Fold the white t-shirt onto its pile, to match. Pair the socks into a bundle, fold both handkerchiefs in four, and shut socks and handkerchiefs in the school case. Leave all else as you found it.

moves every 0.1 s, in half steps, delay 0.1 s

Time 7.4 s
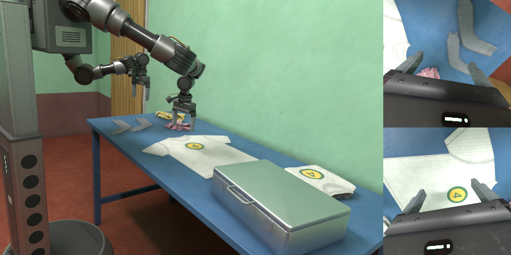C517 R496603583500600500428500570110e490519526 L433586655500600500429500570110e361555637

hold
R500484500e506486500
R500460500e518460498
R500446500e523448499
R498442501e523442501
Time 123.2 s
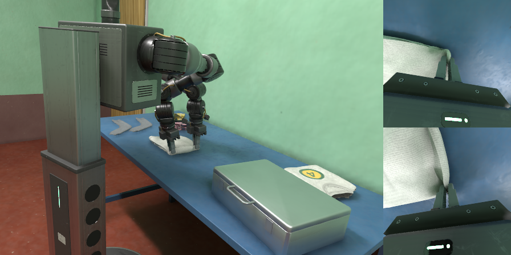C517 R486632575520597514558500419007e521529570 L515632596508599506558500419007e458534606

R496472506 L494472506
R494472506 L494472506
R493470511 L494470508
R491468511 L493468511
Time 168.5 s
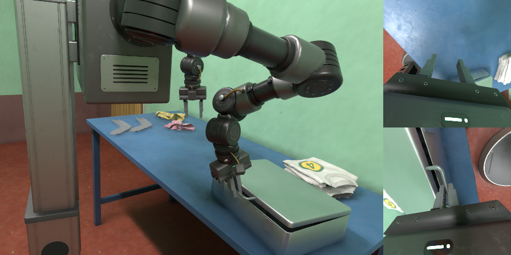C517 R542610445530594515417534457008e570511414 L508580551511599508599489490050e466487588

R500486500
R500486500
R502488499
R502488499
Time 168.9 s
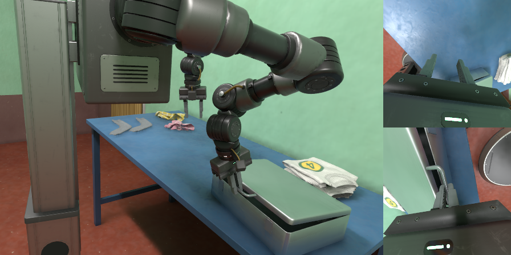C517 R542607445530594515416534457008e570509415 L508580551511599508599489490050e466487588

R502488499
R502488499
R503488501
R503488501
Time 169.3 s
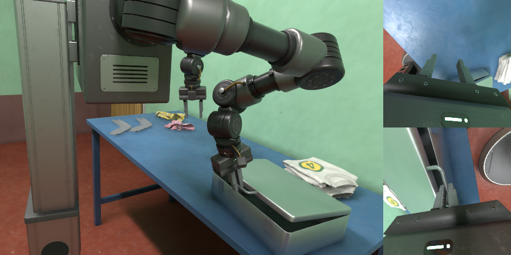C517 R543604445530594515416534457008e570507415 L508580551511599508599489490050e466487588

R503488501
R503488501
R503490501
hold
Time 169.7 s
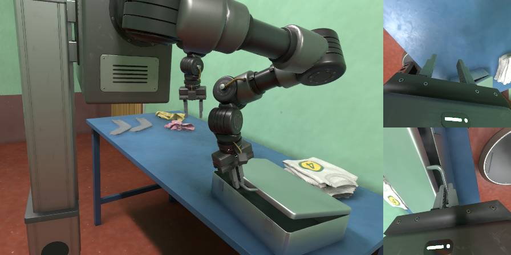C517 R543602445530594515416534457008e571504415 L508580551511599508599489490050e466487588

hold
R500498500
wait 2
R503488503502502499500
R508478504
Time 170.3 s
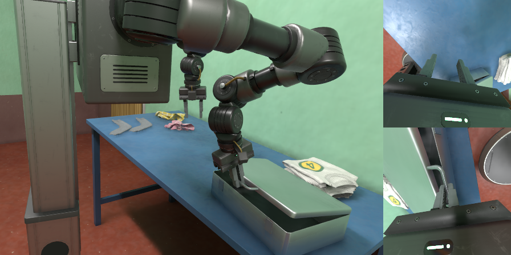C517 R543602445530594515416534457008e571504416 L508580551511599508599489490050e466487588

R510470505503500497500
R510470505
R510468505
R513466506501502497500e499458511
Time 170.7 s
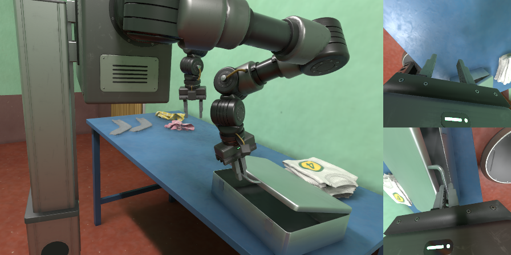C517 R545595446532593517417536457008e571499416 L508580551512599508599489490050e466487588

R515462506503502495500
R515460508e499450511
R518460509501500497500e496436512
R518458509503500497500
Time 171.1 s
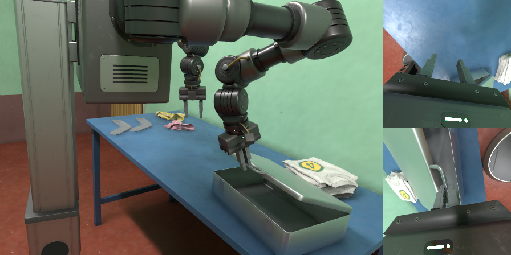C517 R547587448533593517417538458008e571490417 L508580551512599508599489490050e466487588

R520458510503500495500
R523458511
R525458513503500495500
R528458514
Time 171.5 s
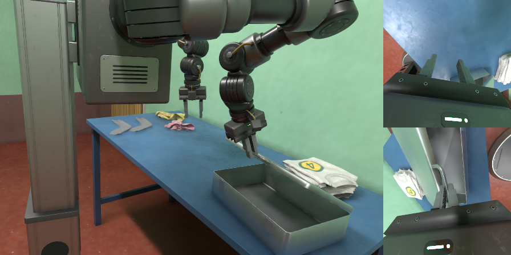C517 R552577450536591519419541458008e571477416 L508580551512599508599489490050e466487588

R530458515503500495500
R533458517
R535460516503502495500
R535460518503502495500
